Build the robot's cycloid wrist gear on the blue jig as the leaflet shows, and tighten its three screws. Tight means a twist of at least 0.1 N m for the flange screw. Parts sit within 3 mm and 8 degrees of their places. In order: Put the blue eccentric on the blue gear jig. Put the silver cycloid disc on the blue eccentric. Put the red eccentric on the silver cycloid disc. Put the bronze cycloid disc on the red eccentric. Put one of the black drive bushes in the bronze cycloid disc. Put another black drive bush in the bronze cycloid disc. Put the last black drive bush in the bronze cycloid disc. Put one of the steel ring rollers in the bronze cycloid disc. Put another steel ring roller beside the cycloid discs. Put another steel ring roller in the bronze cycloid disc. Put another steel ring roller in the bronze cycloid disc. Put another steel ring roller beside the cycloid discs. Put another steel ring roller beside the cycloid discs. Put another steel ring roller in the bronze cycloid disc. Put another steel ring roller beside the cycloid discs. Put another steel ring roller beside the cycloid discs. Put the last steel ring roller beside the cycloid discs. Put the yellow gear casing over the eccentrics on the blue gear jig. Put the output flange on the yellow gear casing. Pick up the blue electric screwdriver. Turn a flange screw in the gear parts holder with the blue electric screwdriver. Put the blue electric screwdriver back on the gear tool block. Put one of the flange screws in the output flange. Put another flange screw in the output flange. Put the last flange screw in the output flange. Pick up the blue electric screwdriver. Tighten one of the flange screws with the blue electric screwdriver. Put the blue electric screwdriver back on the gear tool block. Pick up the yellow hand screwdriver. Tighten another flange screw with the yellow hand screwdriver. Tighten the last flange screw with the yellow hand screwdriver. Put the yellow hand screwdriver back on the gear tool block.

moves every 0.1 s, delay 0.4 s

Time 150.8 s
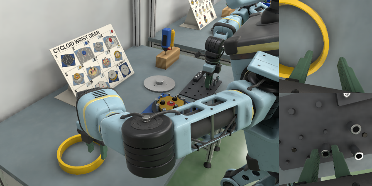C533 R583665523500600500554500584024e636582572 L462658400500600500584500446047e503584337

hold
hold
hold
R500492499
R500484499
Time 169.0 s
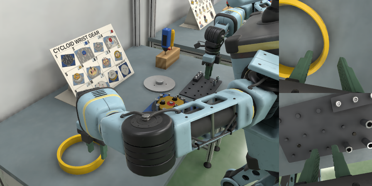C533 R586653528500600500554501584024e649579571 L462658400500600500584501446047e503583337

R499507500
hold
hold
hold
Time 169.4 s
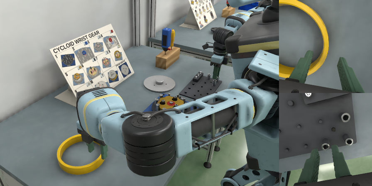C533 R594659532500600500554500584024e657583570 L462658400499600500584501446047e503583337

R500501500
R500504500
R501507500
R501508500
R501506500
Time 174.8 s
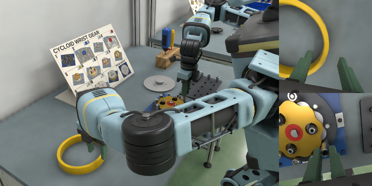C533 R548652483500600500554500584015e583574548 L462658400499600500584501446047e503583337

R500505500
R500503500
R500505501
R500505501
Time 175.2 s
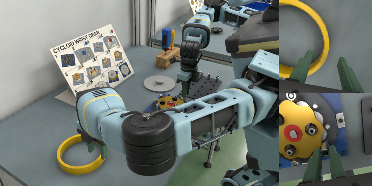C533 R548654483500600500554500584015e582575547 L462658400500600500584500446047e503583337

R500505501
R499505500
R499506500
R499505500
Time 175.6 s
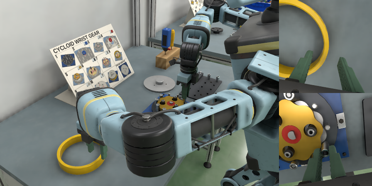C533 R548656483500600500554500584015e582576547 L462658400499600500584501446047e503583337

R500504500
hold
hold
hold
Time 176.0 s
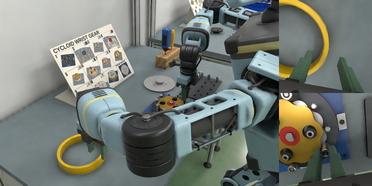C533 R548658483500600500554500584015e582577547 L462658400499600500584501446047e503583337

R499500500500500500515
R499500500500500500509
R500500500
hold
hold
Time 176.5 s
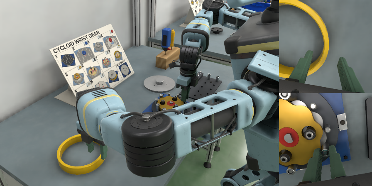C533 R548659483500600500554500584015e581578547 L462658400499600500584501446047e503583337

hold
R500496501
R500489501
R504486506
R511488516
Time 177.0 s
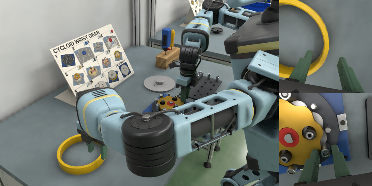C533 R548659483500600500554500584024e581578547 L462658400499600500584501446047e503583337

R517492526
R522497532
R525500534e537496525
R525501535
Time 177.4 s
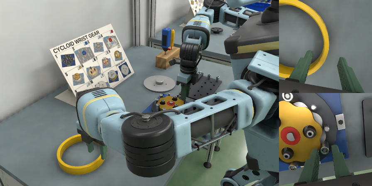C533 R549655485500600500554500584024e585575550 L462658399500600500584501446047e503583337

R524501536
R525501536
R524500536e545499516
R524500535
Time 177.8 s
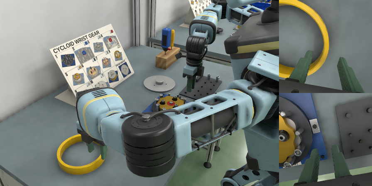C533 R558653499500600500553500584024e601573561 L462658400499600500584501446047e503583337

R523500534
R523500535
R523500536
R524501536
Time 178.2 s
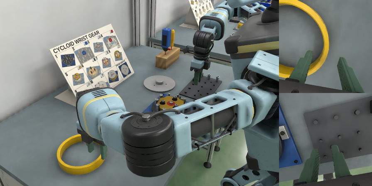C533 R568653515500600500553500584024e621574569 L462657400499600500584501446047e503583337

R524501536e547506499
R523500535
R521503532
R519509528
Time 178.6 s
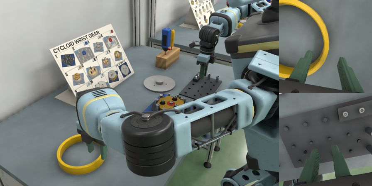C533 R579654530500600500553500585024e643577572 L462658400500600500584500446047e503583337

R513514519
R506515508
R501512501
R500506500
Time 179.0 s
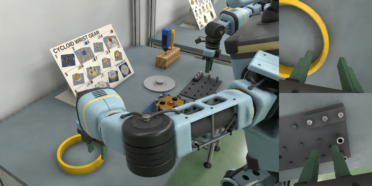C533 R588655545500600499554500584024e660581570 L462658400499600500584501446047e503583337

hold
hold
hold
R499502500
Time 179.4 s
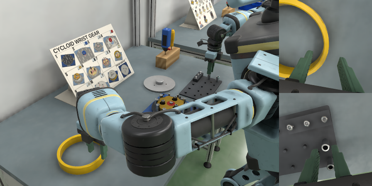C533 R591660548500600500553500585024e661583570 L462658400500600500584500446047e503583337

R499504500
R499506500
R500508501
R500507501
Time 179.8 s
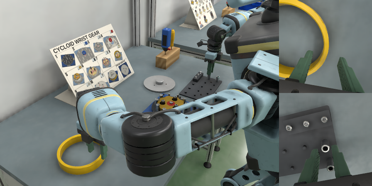C533 R591661548500600500554500584024e661583570 L462658400499600500584501446047e503583337

R499505501
R499502500
hold
hold
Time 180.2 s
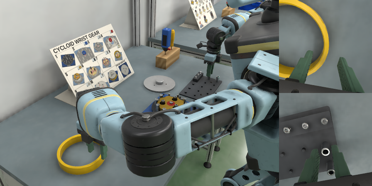C533 R590664548500600500554500584024e660584570 L462658400500600500584500446047e503583337

hold
R500500500500500500476
hold
hold
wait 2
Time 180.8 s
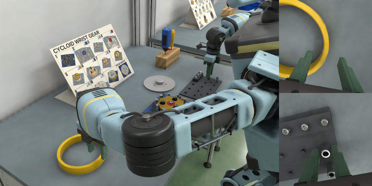C533 R590664548500600500554500584024e660584570 L462658400499600500584501446047e503583337

hold
R500493500
R500484500
R500474500
R498469498
R491470491
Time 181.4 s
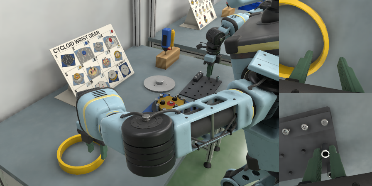C533 R590664548500600500554500584015e660584570 L462658400500600500584500446047e503583337

R482475484
R474486478
R469495473
R467500471
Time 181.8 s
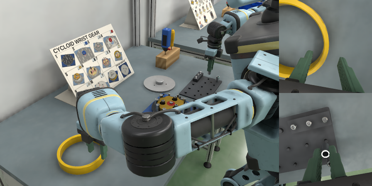C533 R589652548500600500554500584015e661581570 L462658400499600500584501446047e503583337

R468500470
R469500470e452491497
R468499470
R467498470
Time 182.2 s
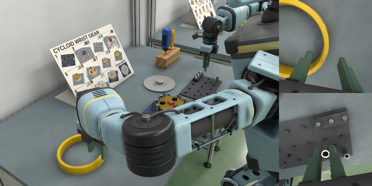C533 R578647537501600500554500584015e642576572 L462658400500600500584500446047e503583337

R467498470
R468498470e456494485
R468497471
R468498471
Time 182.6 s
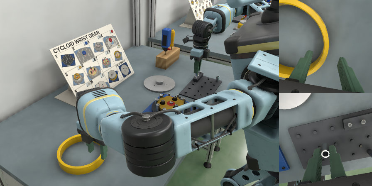C533 R564647524501600500554500584015e621573569 L462658400499600500584500446047e503583337

R468500471
R467499471
R468499471e465499476
R471502473
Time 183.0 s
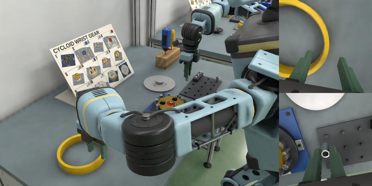C533 R550646511501600500554500584015e602572561 L462657400499600500584501446047e503583337

R475506477
R485511486
R494514495
R499509500
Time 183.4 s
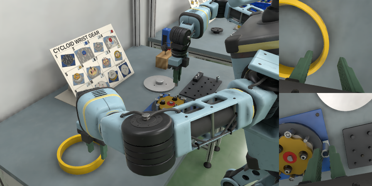C533 R536646498501600500554500584015e587572551 L462658400500600500584500446047e503583337

R500503501
hold
hold
R501500500
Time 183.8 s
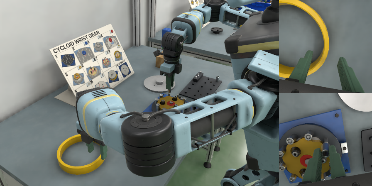C533 R531651493501600500554500584015e582576547 L462658400500600500584500446047e503583337

hold
R501501500
R501502500
R501502500
R500502501
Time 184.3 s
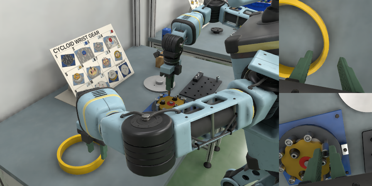C533 R531651493500600500554500584015e582576547 L462658400499600500584501446047e503583337

R500502501
R500503500
R501504500
R501504500
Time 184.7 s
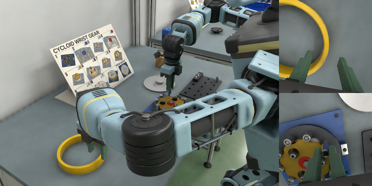C533 R531652493500600500554500584015e582576548 L462658400500600500584500446047e503583337

R501504500
R500504500
R500504500
R501505500
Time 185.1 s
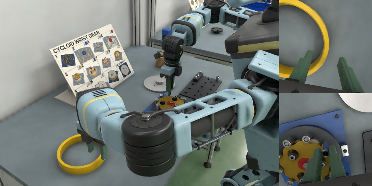C533 R531653494500600500554500584015e582577548 L462658400500600500584500446047e503583337

R501505500
R500504500
R501504500
R501505500
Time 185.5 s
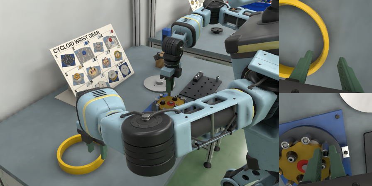C533 R531655494500600500554500584015e582578547 L462658400500600500584500446047e503583337

R501505500
R501505500
R501504500
R501504500
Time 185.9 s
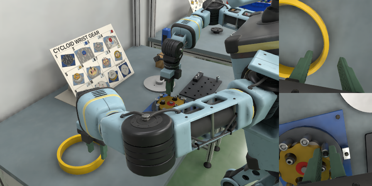C533 R531656494500600500554500584015e582579547 L462658400500600500584500446047e503583337

R500504500
hold
hold
R501501501500500500515
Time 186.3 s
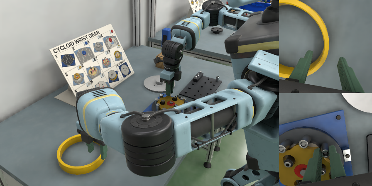C533 R531658494500600500554500584015e581580547 L462658400500600500584500446047e503583337

R501501501500500500509
hold
hold
hold
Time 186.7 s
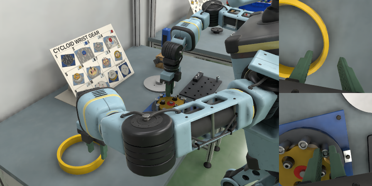C533 R531659494500600500554500584015e581580547 L462658400499600500584501446047e503583337

hold
hold
hold
hold
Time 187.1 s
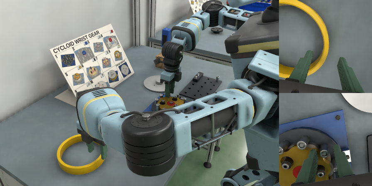C533 R531659494500600500554500584030e582581547 L462658400500600500584500446047e503583337

hold
R500498500
R500492500e501492500
R502486502
R512486508
R524490515
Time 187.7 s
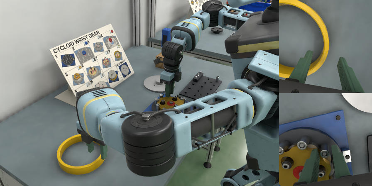C533 R531659494500600500554500584024e581580547 L462658400499600500584501446047e503583337

R532494521
R536498524
R537500525
R537500525e539496522
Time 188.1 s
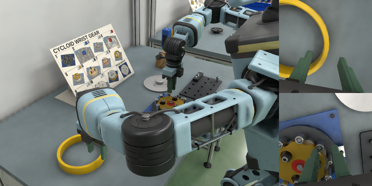C533 R537654497500600500554500584024e587576551 L462658399500600500584500446047e503583337

R538501526
R539501526
R539501526
R538500526e549500514
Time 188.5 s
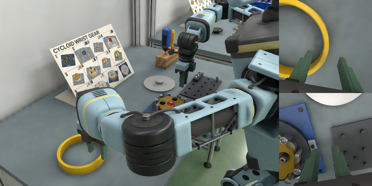C533 R552653508500600500554500584024e602575562 L462658400500600500584501446047e503583337

R538501526
R538500526
R538499526
R538500526
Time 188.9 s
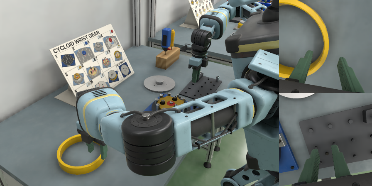C533 R569653520500600500554500584024e623575570 L462658400500600500584501446047e503583337

R537499527
R537500526
R534505523
R527511519
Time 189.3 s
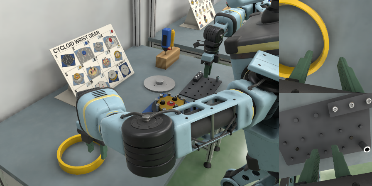C533 R585653531500600500554500584024e648579572 L462658400499600500584501446047e503583337

R515516511
R505517504
R500511501
hold
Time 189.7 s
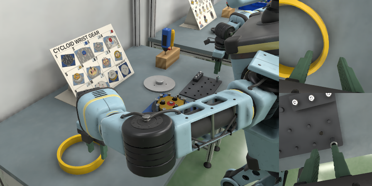C533 R600655541500600500554500584024e671585566 L462658400499600500584501446047e503583337

hold
R500500500
hold
R500502500
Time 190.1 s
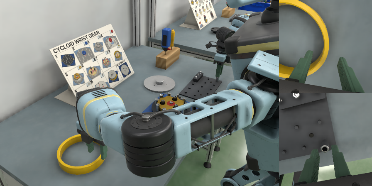C533 R601660542500600500553500584024e672586566 L462658400500600500584500446047e503583337

R499504500
R499506500
R499507499
R500507499
R500505499
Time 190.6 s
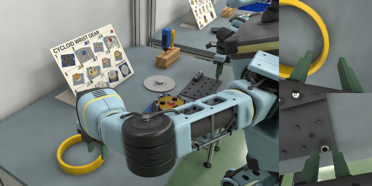C533 R601661542500600500554500584024e671586566 L462658400499600500584501446047e503583337

R500502500
R500501500
hold
hold
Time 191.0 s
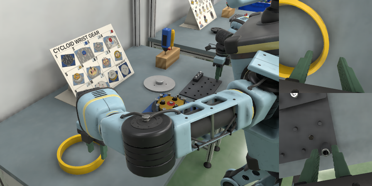C533 R600664542500600500554500584024e670587567 L462658400499600500584500446047e503583337

R500500500500500500476
hold
hold
hold
hold
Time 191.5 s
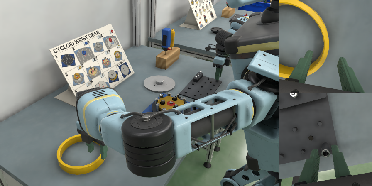C533 R600664542500600500554500584016e670587567 L462658400499600500584501446047e503583337

hold
R500493500
R500484500
R500475500
R499470499500501500500
R491470494500505500500
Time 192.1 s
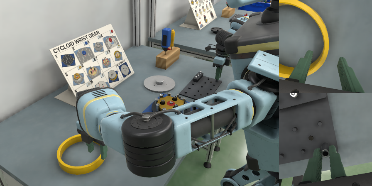C533 R600663542500600500554500584015e670587567 L462658400500600500584500446047e503583337

R483475487500509500500e477485509
R476485481500513500500
R472495478500516500500
R470500476499517500500
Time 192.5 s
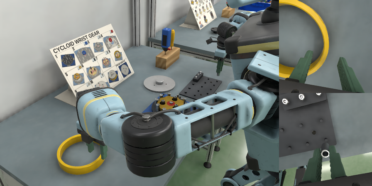C533 R599651541500600500556500583015e671585566 L462658400499600500584501446047e503583337

R471499475499517500500
R471498475500517500500
R471498475500517500500
R472499475499517501500e455491496
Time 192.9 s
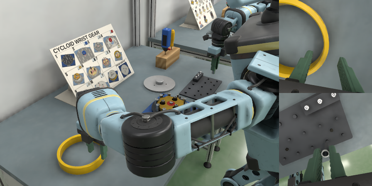C533 R588647532500600500573500568015e652578571 L462658400499600500584500446047e503583337

R472500476500517501500
R471500476500517500500
R470500475500517500500
R470499475500517501500
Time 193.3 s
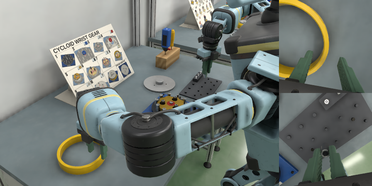C533 R575647521500600500588500547015e631574571 L462658400499600500584500446047e503583337

R471499475500517501500e462495485
R472500476499517500500
R472500476500517500500
R471501476500517500500
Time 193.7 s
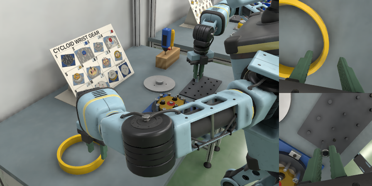C533 R563647510500600500597500523015e612572566 L462658400500600500584500446047e503583337

R471499476500517501500
R474501478500515501500e472499480
R478504481500513501500
R486509489500508500500
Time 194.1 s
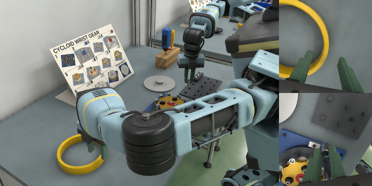C533 R550647499501600500600499498015e596572558 L462658400500600500584500446047e503583337

R495512496
R499509500
R500503500
hold
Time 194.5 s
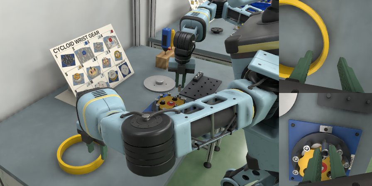C533 R541649491501600500598500479015e586573550 L462658399500600500584501446047e503583337

hold
R501500500
hold
R501501500
R501502499500501500500
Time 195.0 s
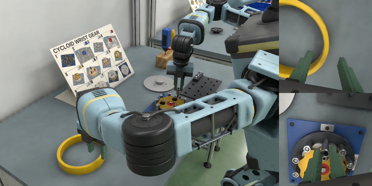C533 R541651491500600500598500479015e585574550 L462658400499600500584501446047e503583337

R501502499
R500502500
R500503500
R500503500
R501504500
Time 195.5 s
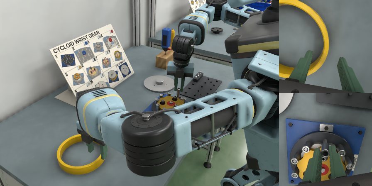C533 R541652491500600500598500478015e585574550 L462658400500600500584500446047e503583337

R501504500
R501504500
R501505500
R501505500
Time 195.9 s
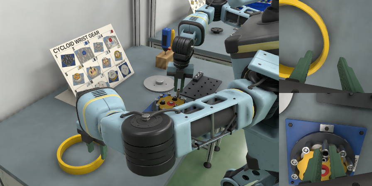C533 R541653491500600500598500478015e585575550 L462658400500600500584500446047e503583337

R501505499
R501505499
R501505499
R501504500
